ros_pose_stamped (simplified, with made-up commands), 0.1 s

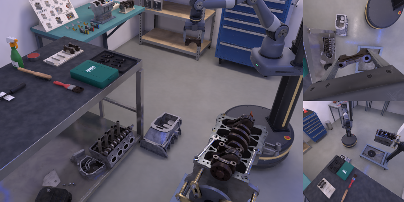R 648 148 1093, 0 0 -100, -98 19 0, 95. Base. Camera 1022 1795 1864, -6 -80 -60, -100 7 2
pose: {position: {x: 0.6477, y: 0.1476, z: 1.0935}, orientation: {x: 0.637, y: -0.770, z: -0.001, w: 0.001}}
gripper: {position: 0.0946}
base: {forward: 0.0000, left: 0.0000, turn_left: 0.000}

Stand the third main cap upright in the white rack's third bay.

pose: {position: {x: 0.6469, y: 0.1491, z: 1.0951}, orientation: {x: 0.638, y: -0.770, z: -0.001, w: 0.001}}
gripper: {position: 0.0846}
base: {forward: 0.0277, left: -0.0592, turn_left: 0.023}
